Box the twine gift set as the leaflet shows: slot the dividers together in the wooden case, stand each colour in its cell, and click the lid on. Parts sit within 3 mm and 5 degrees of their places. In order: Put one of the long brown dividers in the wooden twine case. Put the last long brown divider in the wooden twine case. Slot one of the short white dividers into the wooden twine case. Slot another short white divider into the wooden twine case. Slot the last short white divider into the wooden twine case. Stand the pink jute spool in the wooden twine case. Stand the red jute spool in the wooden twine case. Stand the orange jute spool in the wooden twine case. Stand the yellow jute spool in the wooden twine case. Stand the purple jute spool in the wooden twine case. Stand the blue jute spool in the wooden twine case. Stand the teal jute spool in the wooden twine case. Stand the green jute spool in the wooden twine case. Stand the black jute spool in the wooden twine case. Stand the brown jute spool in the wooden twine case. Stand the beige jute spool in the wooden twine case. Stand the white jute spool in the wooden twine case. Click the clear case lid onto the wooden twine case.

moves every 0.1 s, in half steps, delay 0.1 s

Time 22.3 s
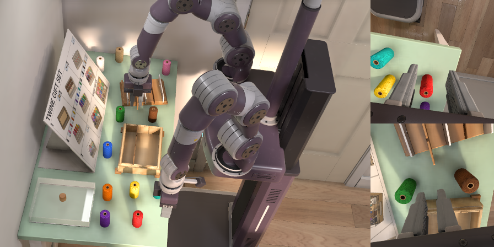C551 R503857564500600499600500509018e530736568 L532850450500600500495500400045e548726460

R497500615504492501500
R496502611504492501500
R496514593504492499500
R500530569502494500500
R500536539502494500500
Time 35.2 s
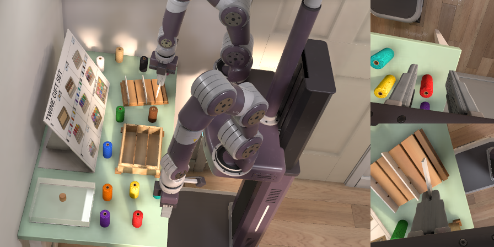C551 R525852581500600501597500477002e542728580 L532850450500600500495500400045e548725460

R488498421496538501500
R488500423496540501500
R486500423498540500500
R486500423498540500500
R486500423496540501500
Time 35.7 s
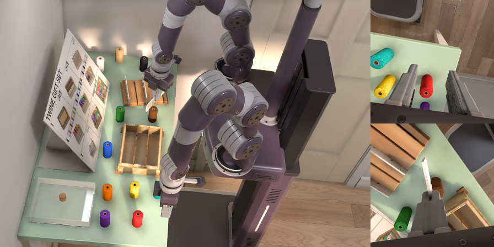C551 R521852562500600502583501445002e541728566 L532850450500600500495500400045e548725460

R488500423496540499500
R488500423498540498500
R486500423498540500500
R487500425496540501500
R487500425496540501500
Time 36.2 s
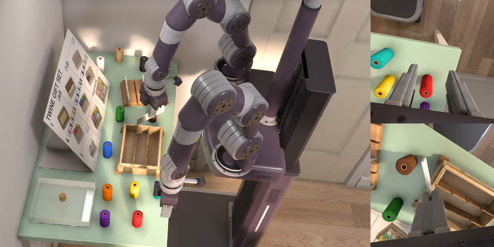C551 R517852540500600501556501417002e540731552 L532850450500600500495500400045e548725460

R487500425498540500500
R486500421498540500500
R488502419498538498500
R489508425498538498500
R488516433498540500500
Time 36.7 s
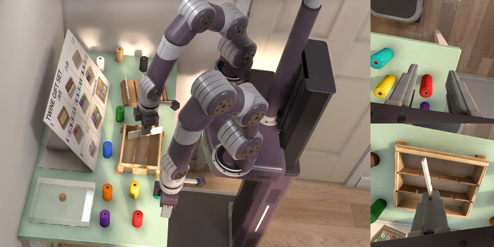C551 R513853520501600501524501403002e540736541 L532850450500600500495500400045e548725460

R492524449498540500500
R494530462496538501500
R498532478496526501500
R500532490498514502500
R502520498
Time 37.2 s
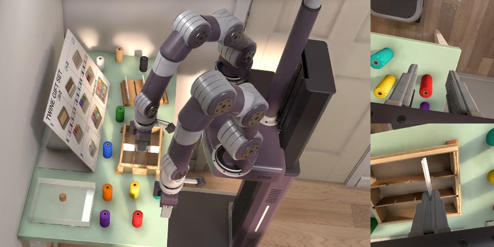C551 R511860511500600500498500400002e537743534 L532850450500600500495500400045e548725460

R502506502500502500500
hold
hold
hold
R502500500
R502502498
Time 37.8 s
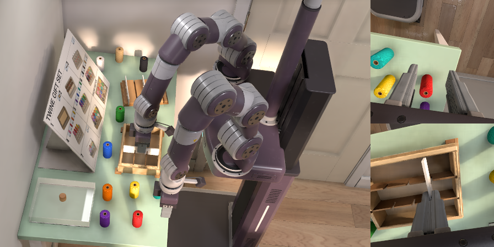C551 R511861511500600500497500400002e536744533 L532850450500600500495500400045e548725460

R502506500
R502508502
R502510502
R502510502
R502510502
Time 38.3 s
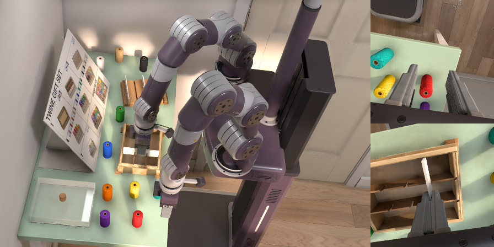C551 R511864511500600500497500400002e536746532 L532850450500600500495500400045e548725460

R502510502
R502512502
R502510502
R503510504
R502510502
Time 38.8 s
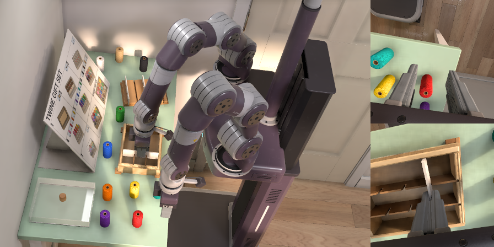C551 R511867511500600500497500400002e534748531 L532850450500600500495500400045e548725460

R502510502
R502510502
R502510502
R502512502
R502512502
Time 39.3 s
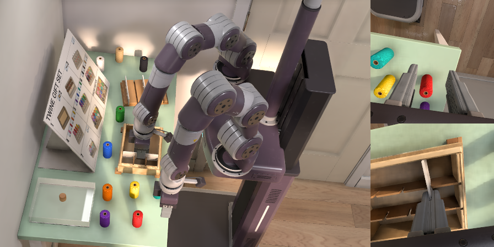C551 R511870511500600500497500400002e533750531 L532850450500600500495500400045e548725460

R502510502
R502510502
R502508502500500500516
hold
R502500502
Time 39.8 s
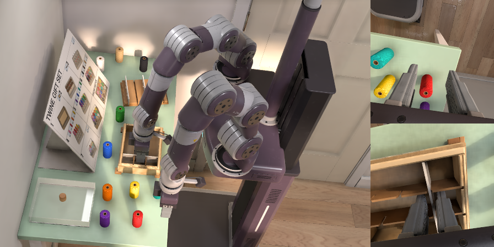C551 R511873511501600500497500400018e533753530 L532850450500600500495500400045e548725460

hold
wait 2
R502474502
R501448504498502500500
R502436510498512500500
R502440520500524500500
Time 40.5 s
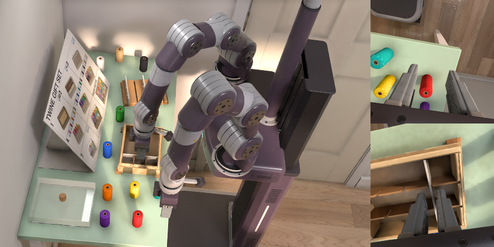C551 R511865512500600499493499400018e535746533 L532850450500600500495500400045e548725460

R501452545502534500500
R500466569500538500500
R499482588500540500500
R500492600500540500500
R502498602502540500500
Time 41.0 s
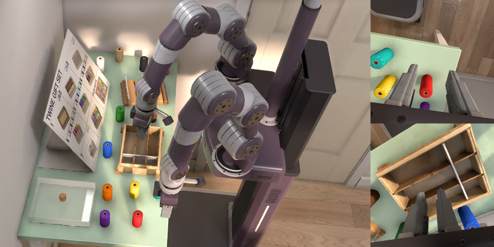C551 R511857529500600499461499408018e536737545 L532850450500600500495500400045e548725460

R502498602502540500500
R502500600502540500500
R500500602502540500500
R502500602502540500500
R500498602502540502500
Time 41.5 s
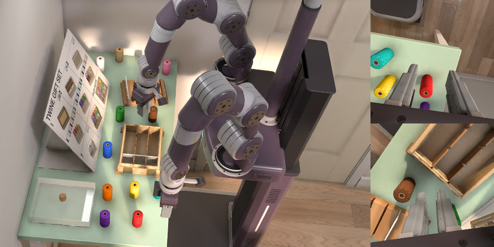C551 R511857552501600499434500425018e534735558 L532850450500600500495500400045e548725460

R502498602502542502500
R502500602502542500500
R501502606502540500500
R501506606502538500500
R503516593502540500500
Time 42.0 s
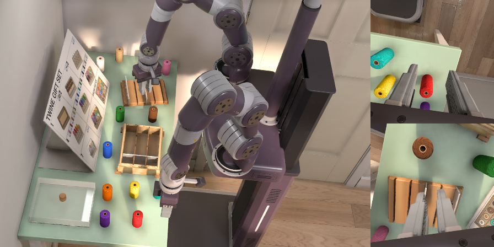C551 R511857578500600499412500453018e533734575 L532850450500600500495500400045e548725460

R503524577502540500500
R502532551502536502500
R499532527502528502500
R502520510502516500500
R503506504
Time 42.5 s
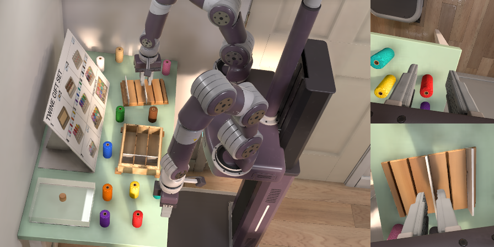C551 R511864592501600499402500482018e529741587 L531850450500600500495500400045e548725460

hold
hold
hold
hold
R500500498
hold
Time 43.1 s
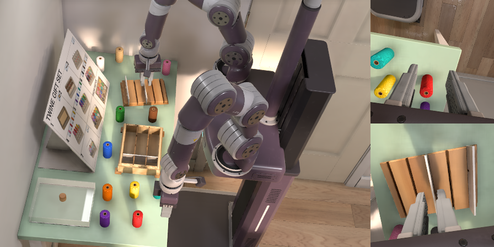C551 R511864592500600500402500482018e529741587 L532850450500600500495500400045e548725460

hold
hold
R504514499
R504530497
R502536498
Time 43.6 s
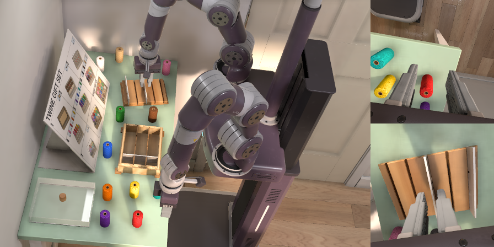C551 R511868591501600500402501482018e527743588 L532850450500600500495500400045e548725460

R500530498
R502518500
hold
hold
R502498500500500502482
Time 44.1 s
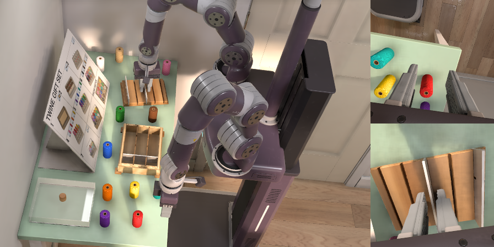C551 R511872591501600500402500482018e525747588 L532850450500600500495500400045e548725460

hold
hold
hold
R502494500
R502474502
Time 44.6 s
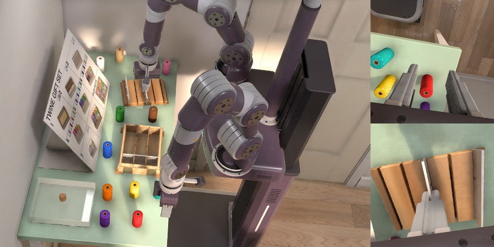C551 R511872591500600500402500482002e525747588 L531850450500600500495500400045e548725460

R502450500500498500500
R502434498500494498500
R501430494500486498500
R501438484500476500500
R501452467500466500500
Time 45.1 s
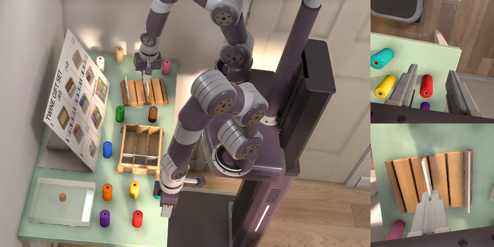C551 R511858590500600500403500476002e532737586 L532850450500600500495500400045e548725460

R501468447500462498500
R502480428500460498500
R502490418500460500500
R503496414498460500500
R503498414498460500500
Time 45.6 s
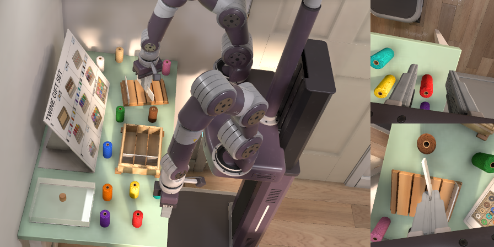C551 R511852572500600501419501442002e537731572 L532850450500600500495500400045e548725460

R501498414498460500500
R501500416498460500500
R503500416498460498500
R503500416498460498500
R501498414498460500500
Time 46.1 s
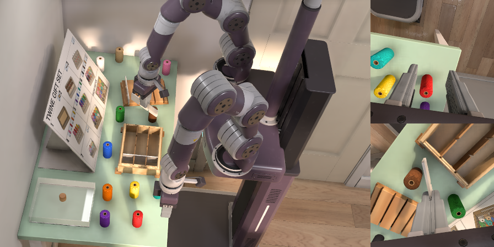C551 R511852553500600501441501419002e538731561 L532850450500600500495500400045e548725460

R503500412498460500500
R503502412498460498500
R503506414498460498500
R504512420496460501500
R503522434496460501500
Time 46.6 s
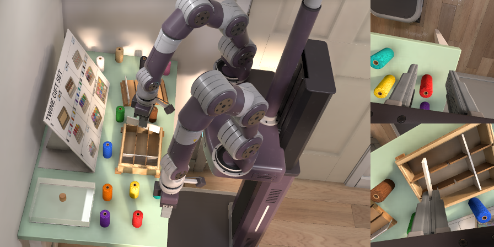C551 R512853529500600501477501403002e539735545 L532850450500600500495500400045e548725460

R503530453498462500500
R503534473498474500500
R502532487498486500500
R501520496
hold
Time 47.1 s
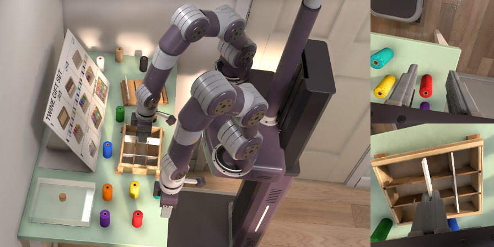C551 R512861522500600500497500400002e536741540 L532850450500600500495500400045e548725460

R502500502
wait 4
R503498504
hold
hold
hold
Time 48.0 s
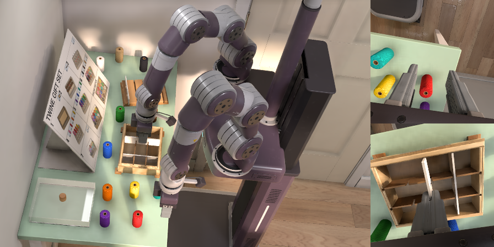C551 R512861522500600500497500400002e536742539 L532850450500600500495500400045e548725460

R500500502
R500504502
R500508502
R500510502
R502510502
R502510502
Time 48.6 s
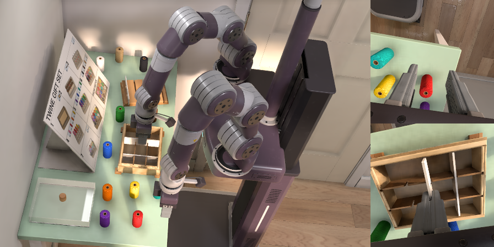C551 R511863522500600500497500400002e535743539 L532850450500600500495500400045e548725460

R502510502
R502510502
R500508502
R500508502
R502510502
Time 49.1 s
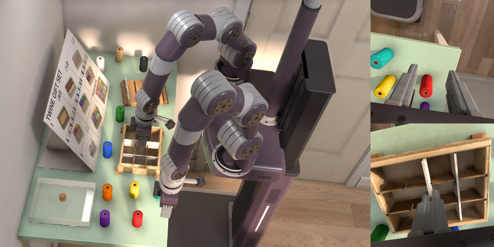C551 R511866522500600500497500400002e533746538 L532850450500600500495500400045e548725460

R502510502
R502508502
R502508502
R502510502
R502510502
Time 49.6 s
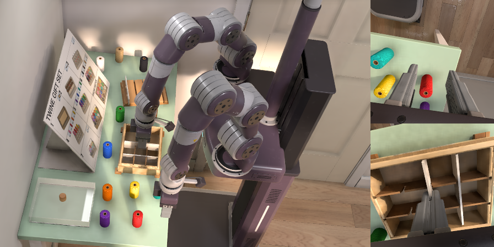C551 R512869522500600500497500400002e533747537 L532850450500600500495500400045e548725460

R502510502
R502510502
R502510502
R502508502
R503506504500500500516
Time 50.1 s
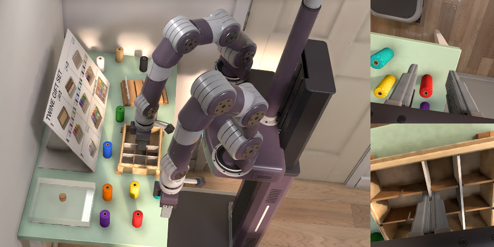C551 R511872521500600500497500400002e531750536 L532850450500600500495500400045e548725460

hold
hold
hold
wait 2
R500476500
R500452502500502500500
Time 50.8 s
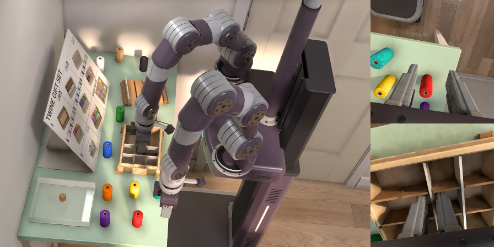C551 R511871522500600500497500400018e532749537 L531850450500600500495500400045e548725460

R500444508500514500500
R498450519500528500500
R492458532500536500500
R490466549500540500500
R485476568500540500500
